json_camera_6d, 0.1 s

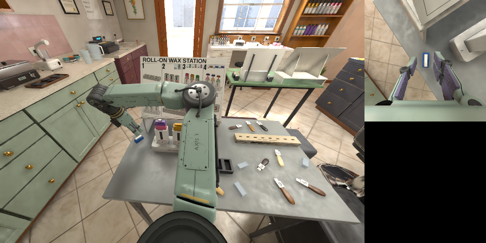R -250 43 647, 20 54 81, 79 40 -46, 40. Base. Camera 537, 0 -76 -65
{"arm": {"position": [-0.250, 0.043, 0.647], "rotation": [0.574, -0.740, 0.351, 0.793, 0.396, -0.463], "gripper": 0.040}, "base": [0.000, 0.000, 0.000]}

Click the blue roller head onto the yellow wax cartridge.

{"arm": {"position": [-0.251, 0.048, 0.650], "rotation": [0.579, -0.738, 0.346, 0.788, 0.398, -0.470], "gripper": 0.040}, "base": [0.000, 0.000, 0.000]}
